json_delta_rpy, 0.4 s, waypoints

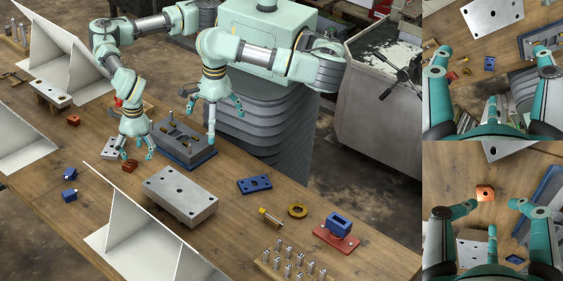R 516 -148 69, -1 0 -100, -89 45 1, 62, tips 0 -39 147, 34 20 147, -34 20 147. L 478 111 280, 0 0 -100, 0 -100 0, 142, tips 0 82 147, 71 -41 147, -71 -41 147. Camera 1532 830 1243, -64 -44 -63, -57 82 1

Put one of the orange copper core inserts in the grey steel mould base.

{"right": {"position": {"x": 15.8, "y": -6.2, "z": -47.4}, "rotation": {"roll": -0.1, "pitch": -0.3, "yaw": 0.3}, "thumb": {"thumb_x": 0.0, "thumb_y": -0.1, "thumb_z": 0.0}, "index": {"index_x": 0.2, "index_y": 0.0, "index_z": -0.1}, "middle": {"middle_x": -0.1, "middle_y": 0.2, "middle_z": -0.1}}, "left": {"position": {"x": -0.1, "y": 0.1, "z": 0.0}}}
